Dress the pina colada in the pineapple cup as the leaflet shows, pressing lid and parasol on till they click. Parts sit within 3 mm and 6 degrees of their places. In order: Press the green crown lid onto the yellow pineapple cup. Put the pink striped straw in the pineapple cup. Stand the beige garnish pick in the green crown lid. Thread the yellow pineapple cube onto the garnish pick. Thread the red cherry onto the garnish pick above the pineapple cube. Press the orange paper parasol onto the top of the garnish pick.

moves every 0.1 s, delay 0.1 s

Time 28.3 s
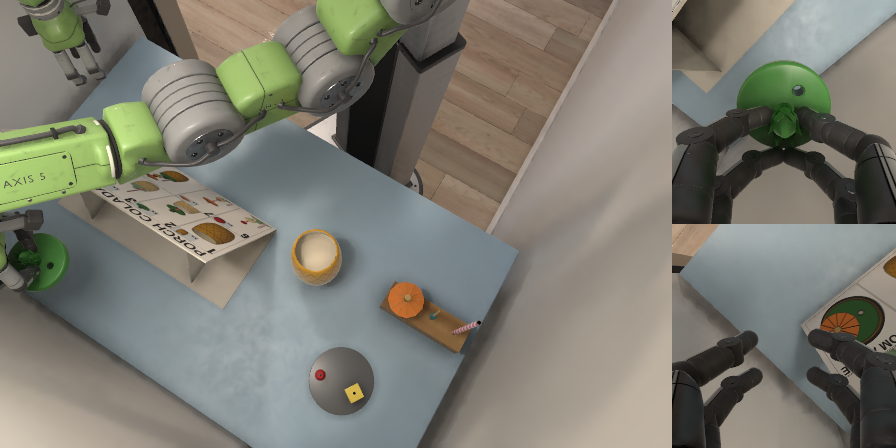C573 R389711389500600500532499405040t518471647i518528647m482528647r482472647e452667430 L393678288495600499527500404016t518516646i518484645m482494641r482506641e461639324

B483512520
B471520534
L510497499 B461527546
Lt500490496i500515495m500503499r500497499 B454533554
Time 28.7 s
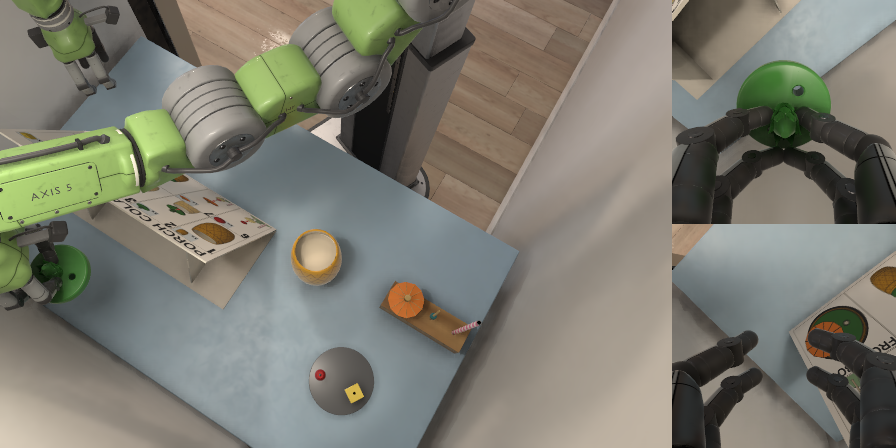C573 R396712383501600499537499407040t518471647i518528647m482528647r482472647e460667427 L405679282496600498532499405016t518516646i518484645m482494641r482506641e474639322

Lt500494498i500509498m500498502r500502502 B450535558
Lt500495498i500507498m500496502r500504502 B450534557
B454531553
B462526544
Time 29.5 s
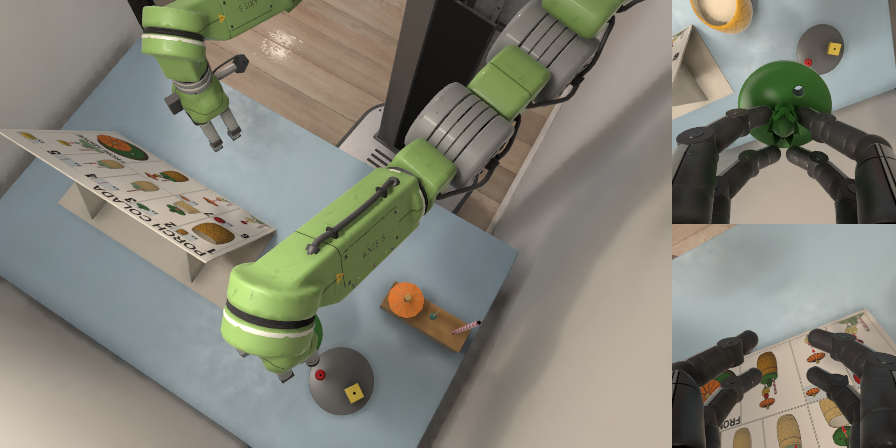C573 R450710357500600500560500420040t518472647i518528647m482528647r482472647e496667415 L486678262495600497556500417017t518516646i518483646m482490644r482510644e538639317

hold
hold
hold
hold
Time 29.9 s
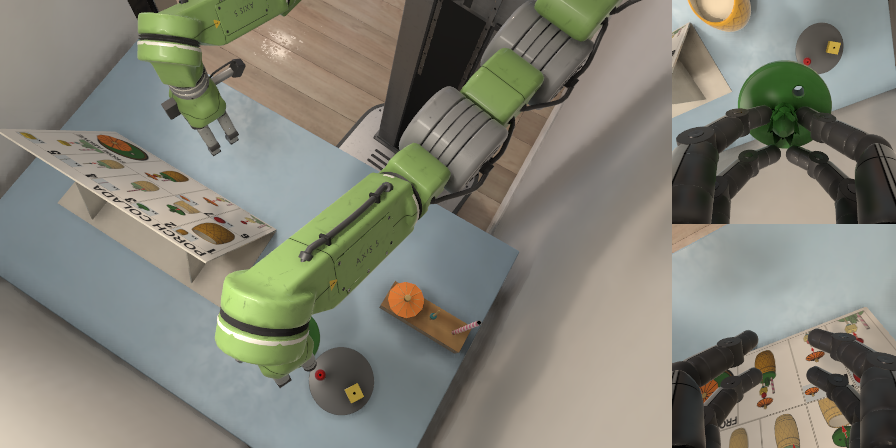C573 R448711356501600500560499420040t518472647i518528647m482528647r482472647e496667415 L484679260496600497556500417017t518516646i518483646m482490644r482510644e538639317

hold
hold
hold
hold
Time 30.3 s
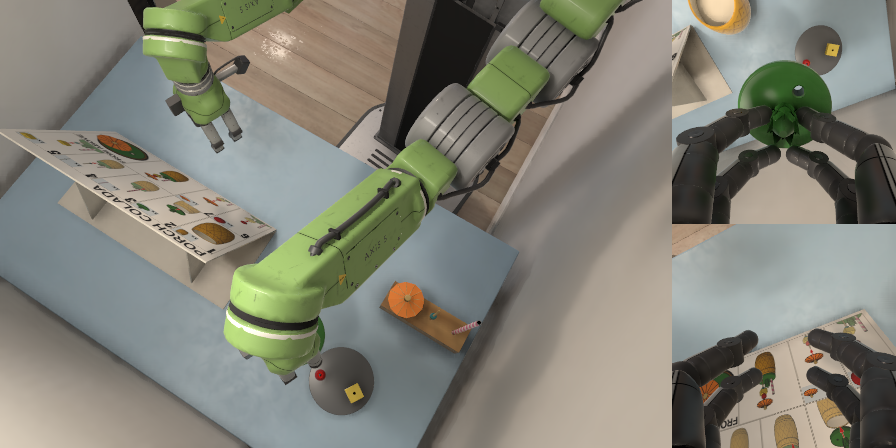C573 R450711357500600500560500420040t518472647i518528647m482528647r482472647e497667415 L486678261495600497556500417017t518516646i518483646m482490644r482510644e538639317

L500507509500506500500
L501514518500511500500
L501520524500515500500
L501521526500517500500
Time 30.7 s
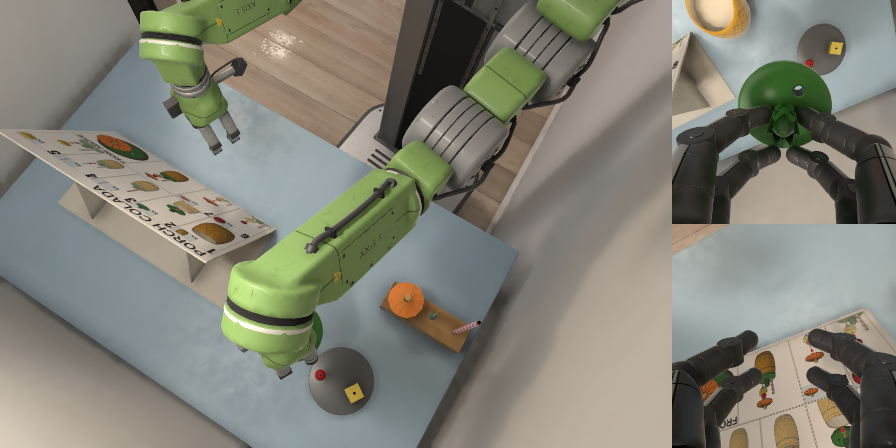C573 R449711356501600500560499420040t518472647i518528647m482528647r482472647e496667415 L485682264495600497549500413017t518516646i518483646m482490644r482510644e539643320

L500524527500518500500
L500524526500518500500
L500525526500519500500
L500524526500519500500
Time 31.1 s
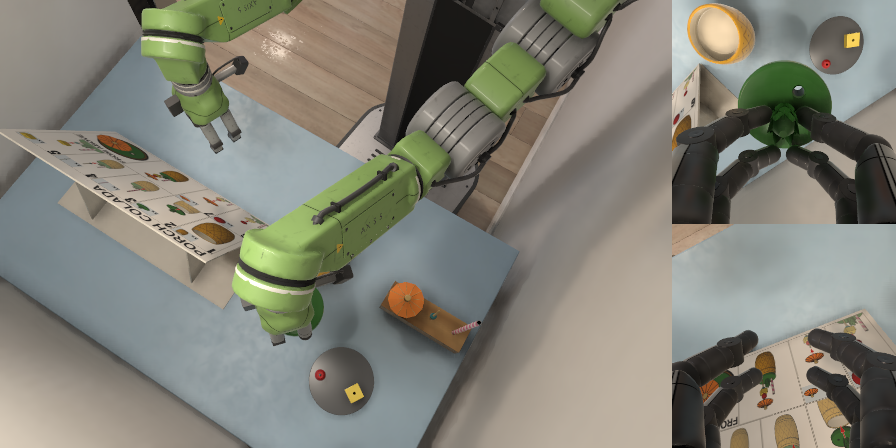C573 R449711356500600500560499420040t518472647i518528647m482528647r482472647e496667415 L485692275494600498525500403017t518516646i518483646m482490644r482510644e542653327

L501524526500518500500
L501523527501518500500
L501523526501517500500
L501523524501516500500
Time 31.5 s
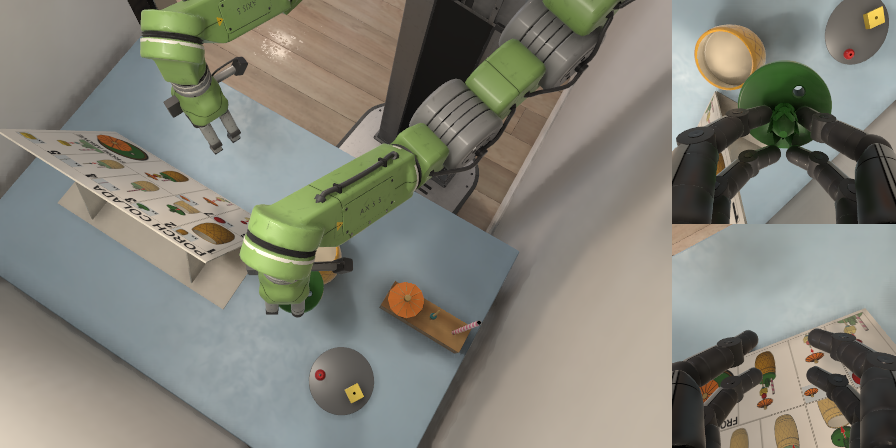C573 R449711356500600500560499420040t518472647i518528647m482528647r482472647e496667415 L484702286494600500498500400017t518516646i518483646m482490644r482510644e545662334

L502522516500511500500
L501518508500505500500
L501510503
L501503501
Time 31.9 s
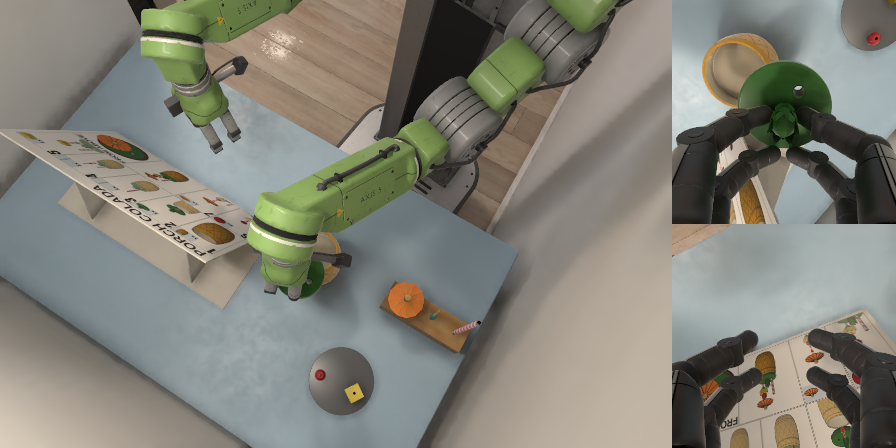C573 R449711356500600500560499420040t518472647i518528647m482528647r482472647e496667415 L484711293494600501482500402017t518516646i518483646m482490644r482510644e547668338

hold
hold
hold
hold
L506502510500501500500
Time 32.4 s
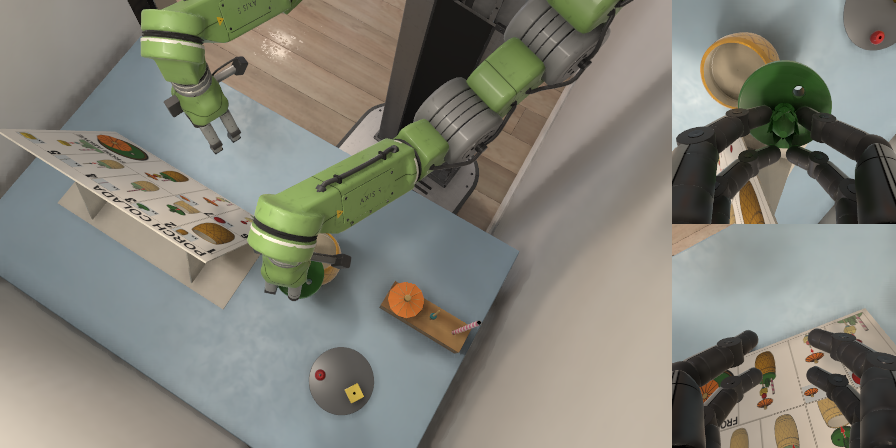C573 R449711356500600500560499420040t518472647i518528647m482528647r482472647e496667415 L484712293494600501482500402017t518516646i518483646m482490644r482510644e547669338

L511505520500502500500
L515508528500503500500
L516509529t500494498i500511496m500502499r500498499
L512512522500502500500t500493497i500513495m500504498r500496498
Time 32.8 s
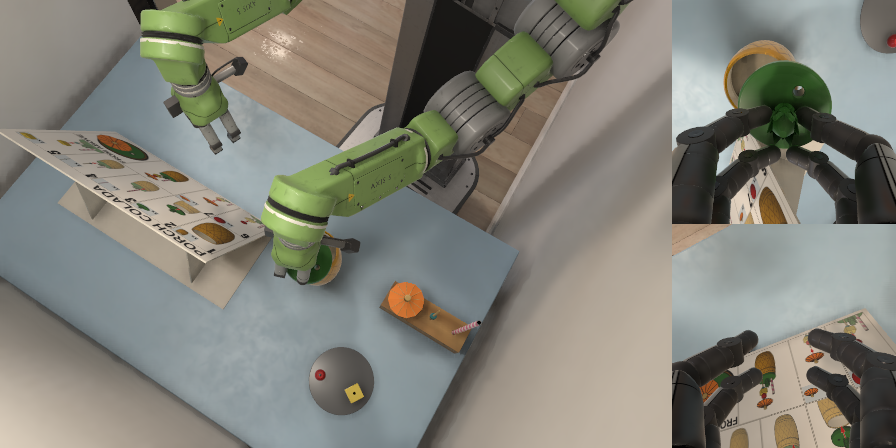C573 R449711356501600500560499420040t518472647i518528647m482528647r482472647e496667415 L489715301494600501479500402017t518516646i518483646m482490644r482510644e552672343

L507514512t500491497i500515494m500506498r500494498
L503514505t500492497i500512495m500502499r500498499
L502514502t500495499i500508498m500497502r500503502
L501511500t500495498
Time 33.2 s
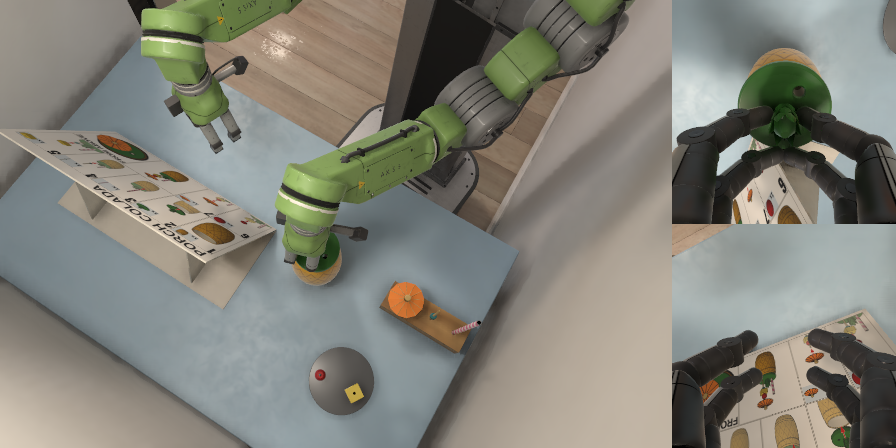C573 R449711356500600500560499420040t518472647i518528647m482528647r482472647e496667415 L491721306494600501478500403017t518516646i518484645m482493642r482507642e556676348

L501510501
L502510501t500494497i500510496m500501499r500499499
L502513501t500493497i500512495m500504498r500496498
L502513501t500491497i500513495m500505497r500495497
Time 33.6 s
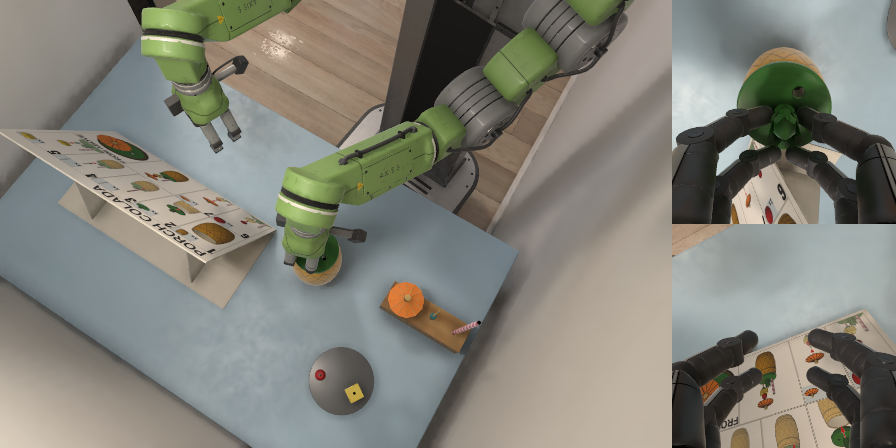C573 R449711357500600500560499420040t518472647i518528647m482528647r482472647e496667415 L491723306494600500478499403017t518516645i518483645m482491643r482509643e556677348

Lt500489497i500515496m500506498r500494498
Lt500488496i500517494m500506497r500493497
Li500518494m500507497
Lt500488496r500493497
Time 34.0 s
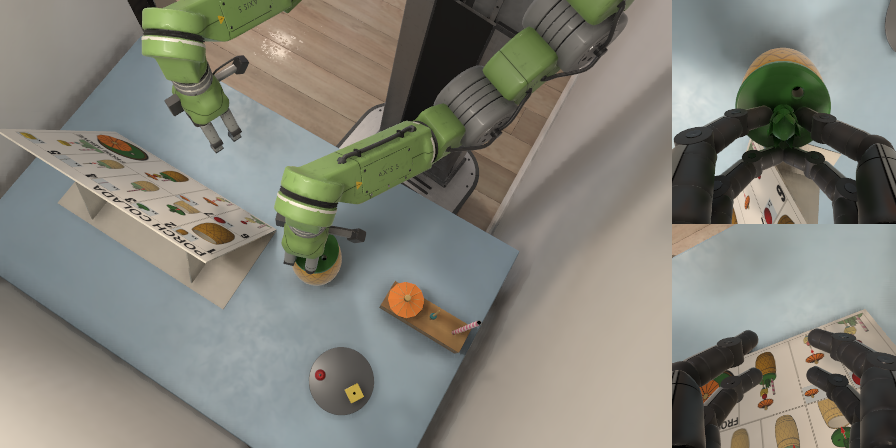C573 R449711357500600500560499420040t518472647i518528647m482528647r482472647e496667415 L491723306495600500478498403016t518515645i518483644m482494642r482506642e556677348

L502507501
L502503501e503504500
L502499501e503503500
L502496501e502500500
L502495501e501499499
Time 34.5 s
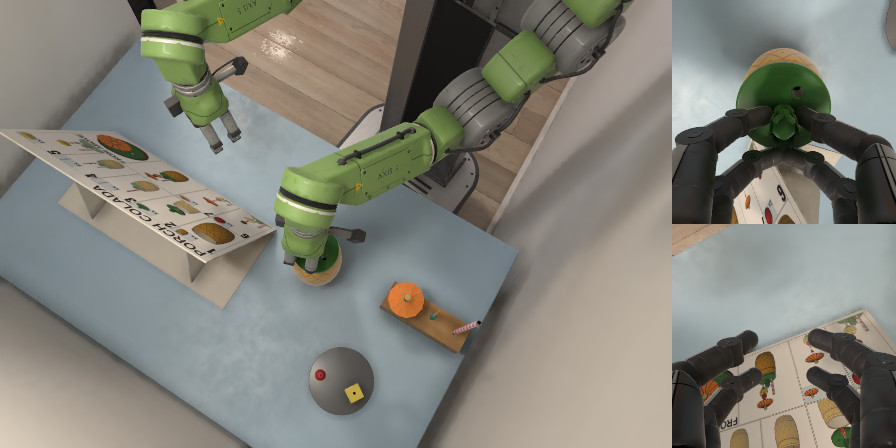C573 R449711356501600500560499420040t518472647i518528647m482528647r482472647e496667415 L491723306495600500478499403016t518515645i518484645m482494642r482506642e556678348

L502496501t500492497i500512496m500501500r500499500
Lt500490496i500514495m500503499r500497499
Lt500489496i500516494m500505498r500495498
Lt500491497i500513495m500505498r500495498
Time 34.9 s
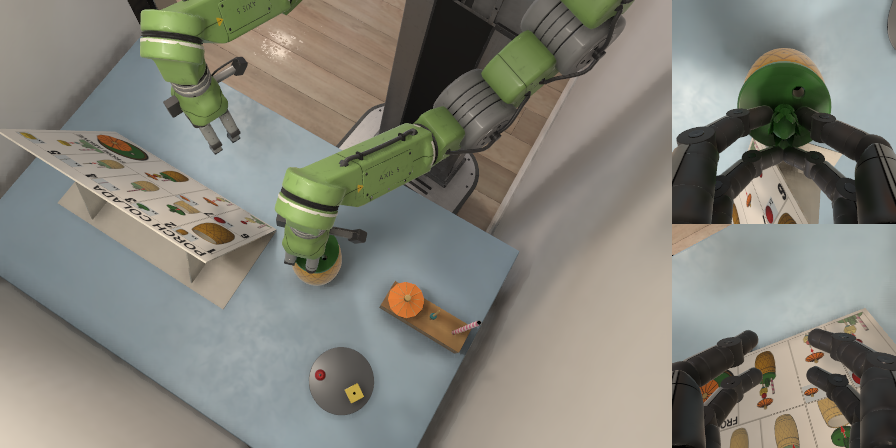C573 R449711356500600500560499420040t518472647i518528647m482528647r482472647e496667415 L491722306494600501478500403016t518516646i518484646m482493643r482506643e557678348

Lt500497499i500504499m500502500r500499500
Lt500500499i500499500m500499500r500501500
Lt500501500i500498500m500498500r500502500
Lt500502500i500498500m500498500r500502500
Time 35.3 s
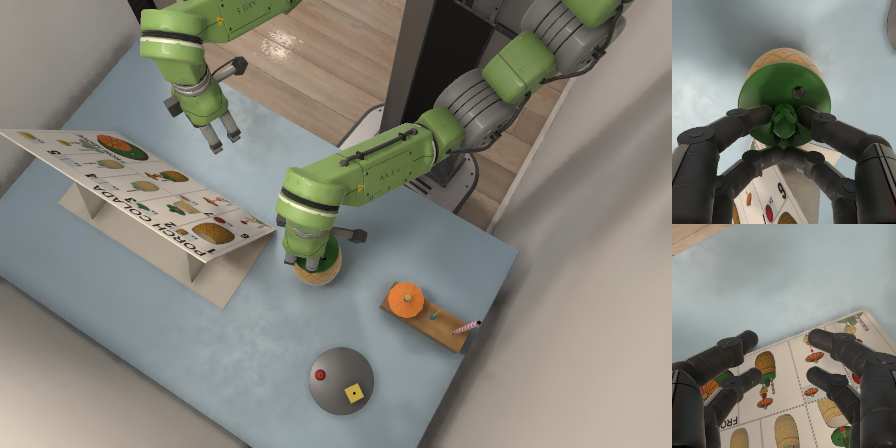C573 R449711356500600500560499420040t518472647i518528647m482528647r482472647e496667415 L491722306494600501478500403018t518517646i518483646m482493643r482507643e557678348

Lt500502500i500498499m500497500r500503500
Lt500506500i500495500m500491501r500508501
Lt500508500i500492500m500486502r500515502
Lm500486503r500514503
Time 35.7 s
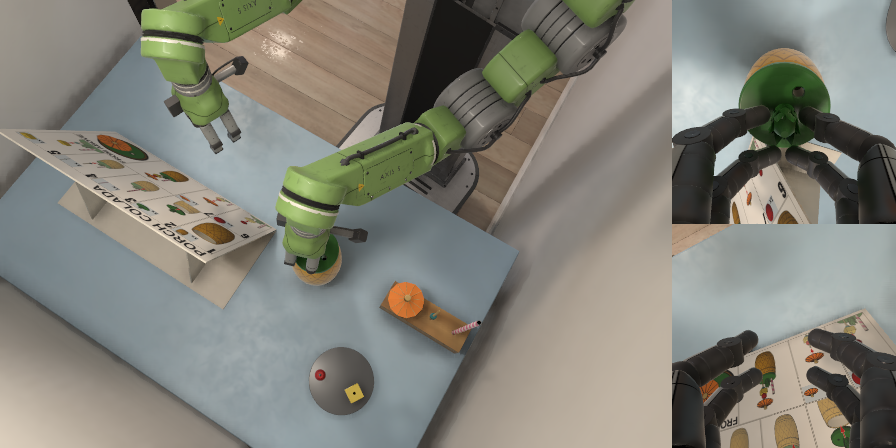C573 R449711356500600500560499420040t518472647i518528647m482528647r482472647e496667415 L491722306494600501478500403024t518520646i518480646m482489643r482511643e556678348

Lm500490502r500511502
Lm500494501
Lm500496501r500504501
L501498501r500502501
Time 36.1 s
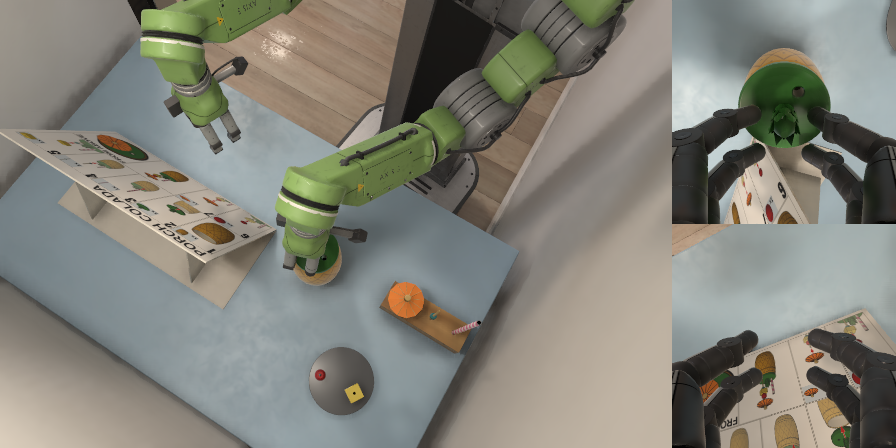C573 R449711356500600500560499420040t518472647i518528647m482528647r482472647e496667415 L491722306494600501478500403037t518526646i518473646m482475646r482525646e556678348

L501488501
L501477500
L505471498500498500500
L511472495500495500500
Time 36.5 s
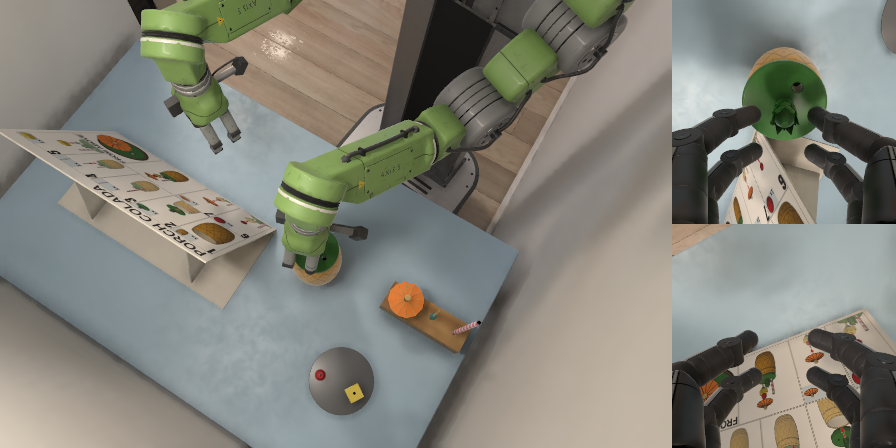C573 R449711356500600500560499420040t518472647i518528647m482528647r482472647e496667415 L491717306494600501478500402037t518527646i518473646m482473646r482527647e556676348

L521478488500491501500
L531486482501486502500
L538491479501483502500
Re499501499 L540491477500482502500e521494501
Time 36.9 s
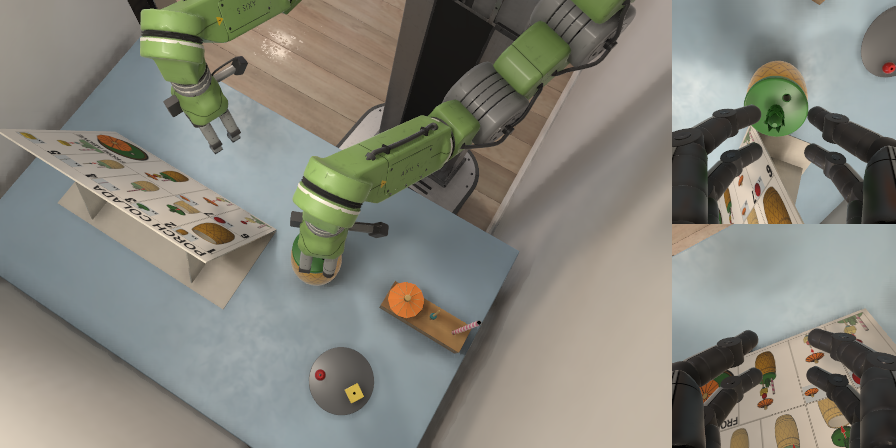C573 R449711356501600500560499420040t518472647i518528647m482528647r482472647e496667415 L499708301492600500491500400037t518527646i518473646m482473646r482527647e560672347

L540491477500482502500
L540491478500482502500
L540492478499482502500
L540491478499482502500
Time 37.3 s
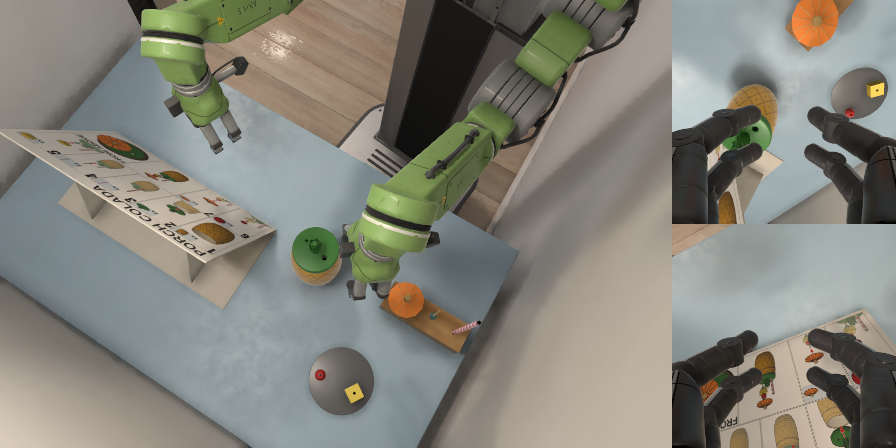C573 R449711356500600500560499420040t518472647i518528647m482528647r482472647e496667415 L516704291489599498517500401037t518527646i518473646m482473646r482527647e569670348

L540491478499483502500
L540491478499482502500
L540491478499482502500
L540491479498482501500
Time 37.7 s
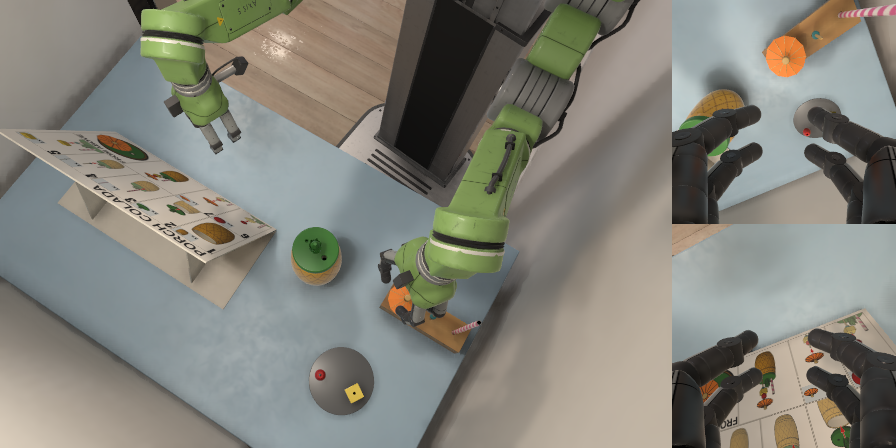C573 R449711356500600500560499420040t518472647i518528647m482528647r482472647e496667415 L532701281486599494542500409037t518527646i518473646m482473646r482527647e575669348

L540491479498482501500
L539492480498483501500
L535496482498485501500
L528501486498488501500
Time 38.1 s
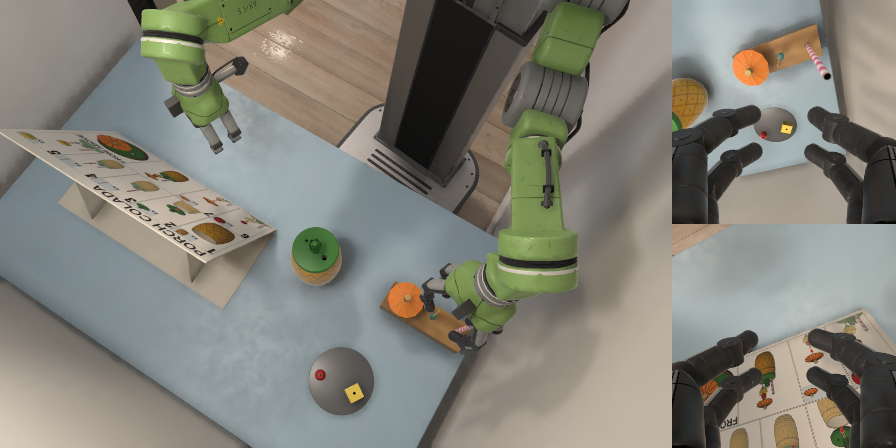C573 R449711356500600500560499420040t518472647i518528647m482528647r482472647e496667415 L549697272485598488564500423037t518527646i518473646m482473646r482527647e579668346

L517509492499492500500
L508514497
L503510499499499500500
hold
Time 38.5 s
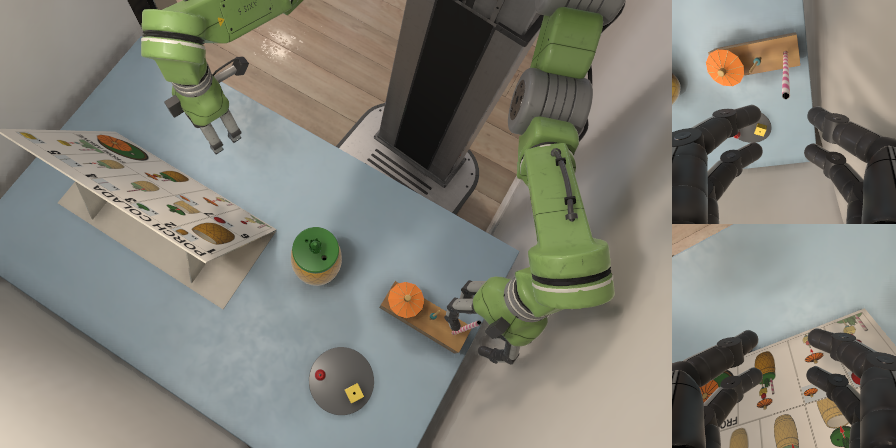C573 R449711356500600500560500420040t518472647i518528647m482528647r482472647e496667415 L557701267486598485573500432037t518527646i518473646m482473646r482527647e581670346

hold
hold
hold
hold
hold
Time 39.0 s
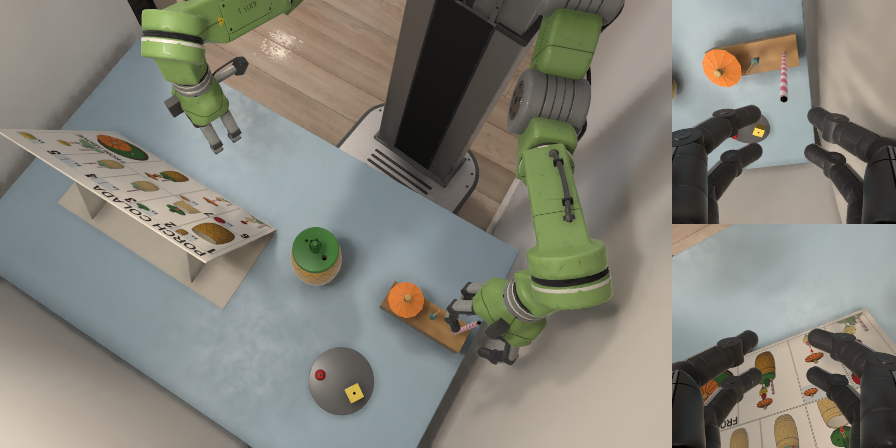C573 R449711356500600500560500420040t518472647i518528647m482528647r482472647e496667415 L557702267486598484573500432037t518527646i518473646m482473646r482527647e581671346

hold
L500507502t500496500i500504500m500505500r500495500
L500514502
L501518503t500496500m500505500r500495500
L501518502t500496500i500504500m500505500r500495500
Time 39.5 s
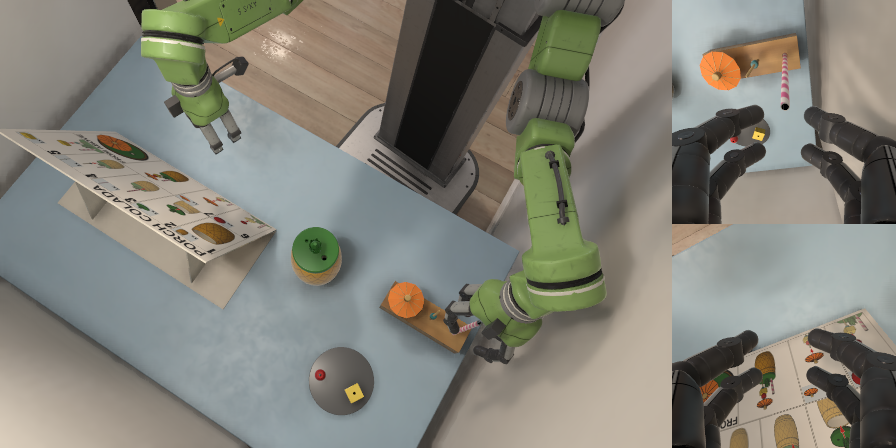C573 R449711356500600500560500420040t518472647i518528647m482528647r482472647e496667415 L557705267486598485573500432031t518523646i518476646m482477646r482523647e581673347

L501517502t500496500i500504500
L501514502t500500501i500500501m500501500r500499500
L501508502t500496499i500505499m500506498r500494498
Lt500499500i500501500m500501500r500499500
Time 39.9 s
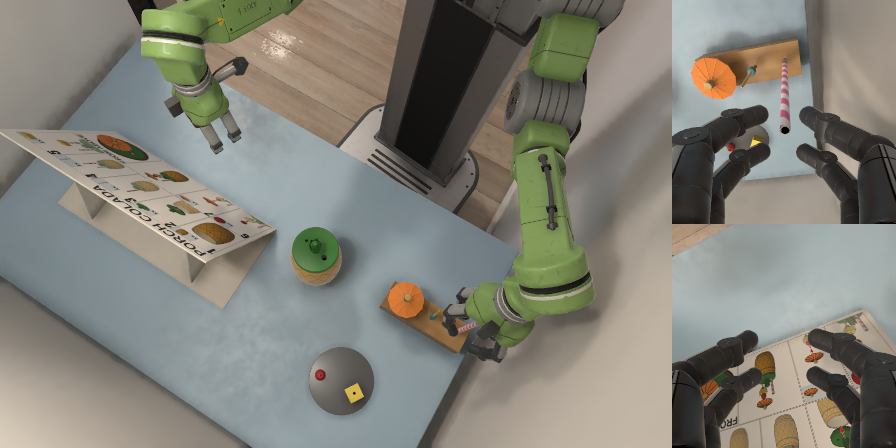C573 R449711356500600500560500420040t518472647i518528647m482528647r482472647e496667415 L558712268486598485573500432025t518520647i518479647m482480646r482519647e582676349

Lt500497499i500504499m500503499r500496499
Lt500499501i500501501m500500501r500499501
Lt500496501i500504501m500503501r500496501
Lm500503501
Lt500494500i500505500m500504500r500495500
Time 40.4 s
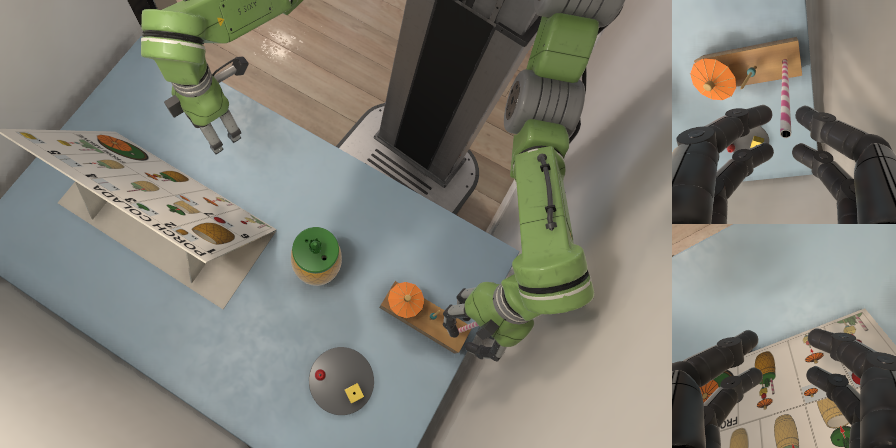C573 R449711356500600500560500420040t518472647i518528647m482528647r482472647e496667415 L558713268486598484573500432017t518516647i518483647m482484647r482515647e582676349

Lt500494500i500506500m500505500r500494500
Lt500494500i500506500m500505500r500494500
Lt500494500i500506500m500505500r500494500
Lt500499500i500501500m500505500r500494500
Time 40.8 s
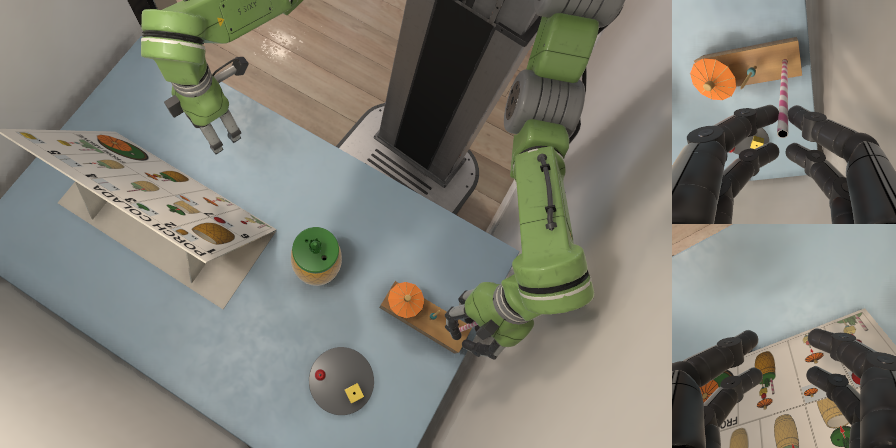C573 R449711356500600500560500420040t518472647i518528647m482528647r482472647e496667415 L558713268486598484573500432005t518510647i518488647m482489647r482509647e582676349

Li500501499m500505500
Lt500496498i500505498m500502499r500497499
Lt500492497i500510496m500506497r500493496
Lt500492497i500510496m500507496
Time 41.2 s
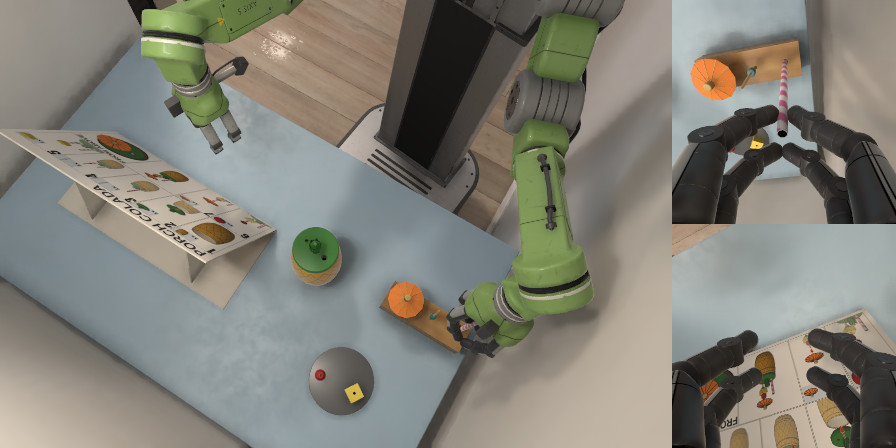C573 R449711356500600500560500420040t518472647i518528647m482528647r482472647e496667415 L558713268486598484573500432004t518509647i518488647m482492647r482505647e582676349

L500498501
L500492501m500506497
L500484501
L500478501
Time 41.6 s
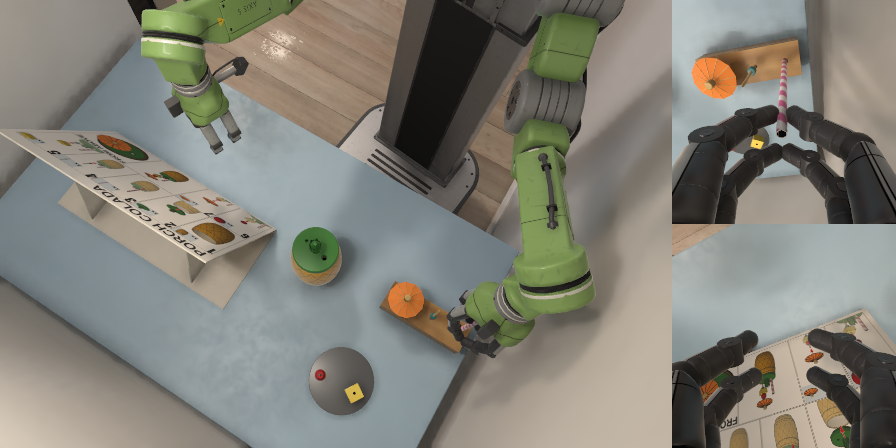C573 R449711356500600500560500420040t518472647i518528647m482528647r482472647e496667415 L558711268486598484573500432003t518508647i518489647m482493646r482505646e582676349

L501476501
L501479501
L500484501
L500491501
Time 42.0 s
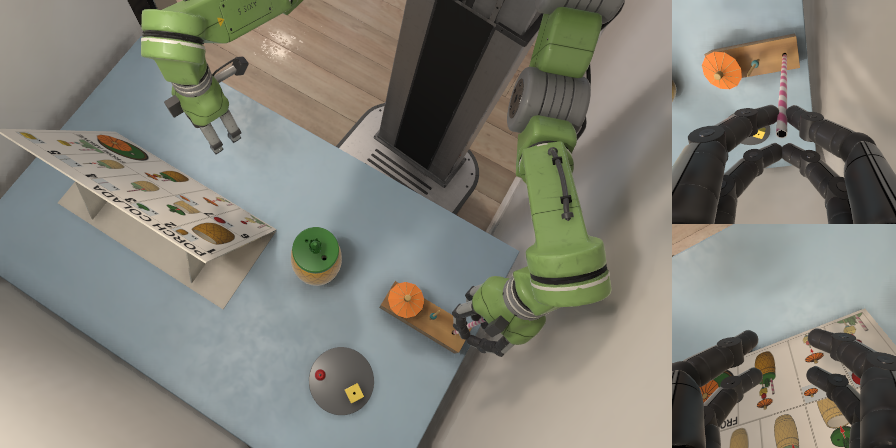C573 R449711356500600500560500420040t518472647i518528647m482528647r482472647e496667415 L558702268486598484573500432003t518508647i518489647m482493646r482505646e581672347

hold
hold
L490492500
L478484499
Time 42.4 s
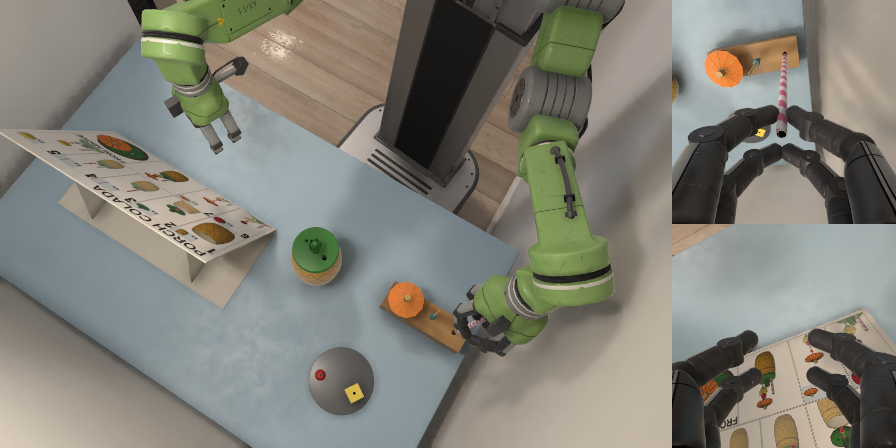C573 R449711356500600500560500420040t518472647i518528647m482528647r482472647e496667415 L557700268486598485573500432003t518508647i518489647m482493646r482505646e581670347

L466476500
L458473504500501500500
L454472509501502500500
L454473514
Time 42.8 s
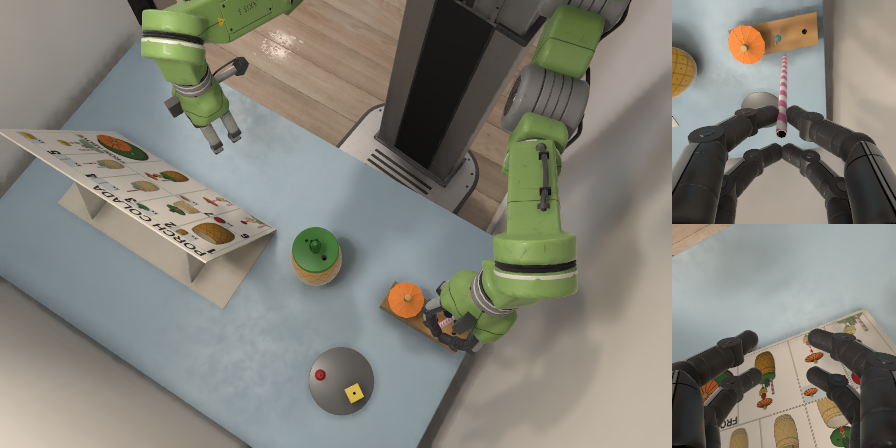C573 R449711356500600500560500420040t518472647i518528647m482528647r482472647e496667415 L542691268486598485573500431003t518508647i518489647m482493646r482505646e577665343

L456474520500501500500
L456476524500501500500
L457477527
L459479529e484487503
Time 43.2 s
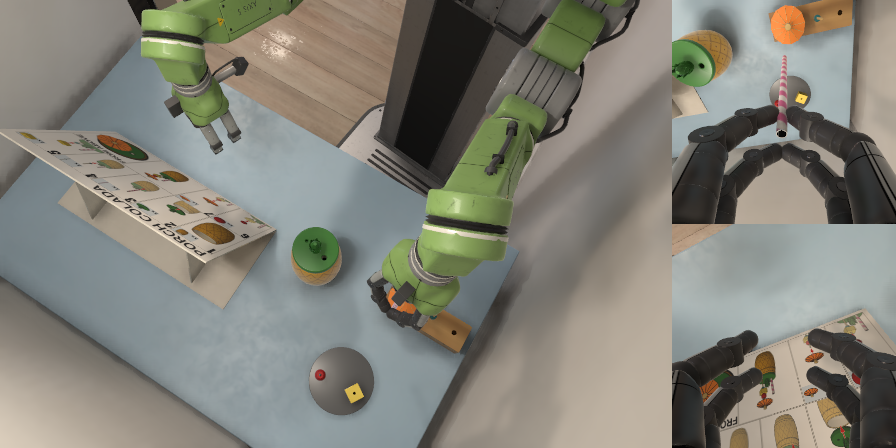C573 R449711356500600500560500420040t518472647i518528647m482528647r482472647e496667415 L523680277487598485572499430003t518508647i518489647m482493646r482505646e570656342

Re499501499 L460480531500501501500e483490504
Re499502499 L460480532e482489504
L463481532
L467484530
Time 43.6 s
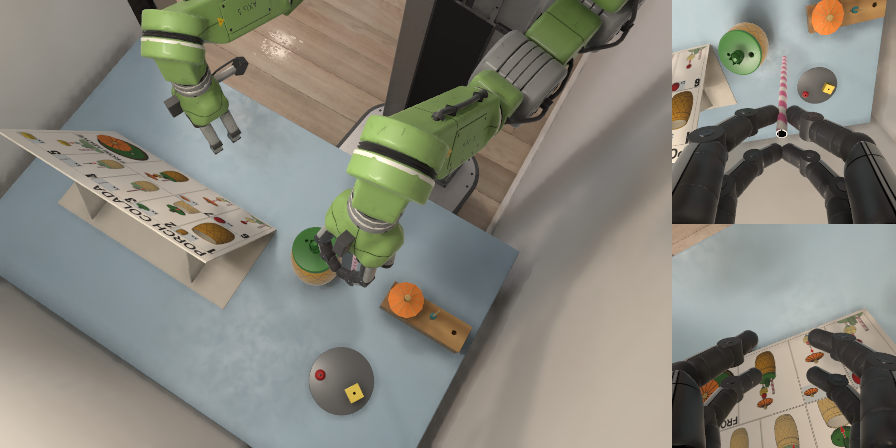C573 R449711356500600500560500420040t518472647i518528647m482528647r482472647e496668415 L505672289486598485571499430003t518508647i518489647m482493646r482505646e563651345

L476491523500501501500
L484499515
L493508507
L499513502
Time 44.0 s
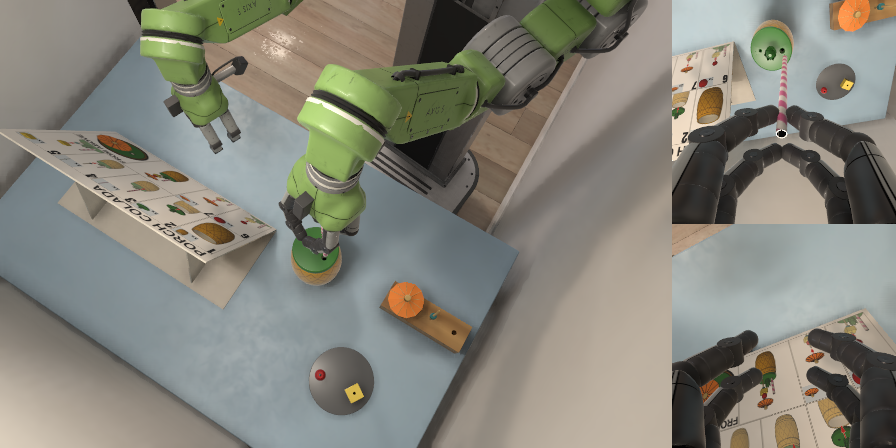C573 R449711356500600500560499420040t518472647i518528647m482528647r482472647e496668415 L496670298486598485571499429003t518508647i518489647m482493646r482505646e558647347

L502513501
L502510500
L501507501
L501506501
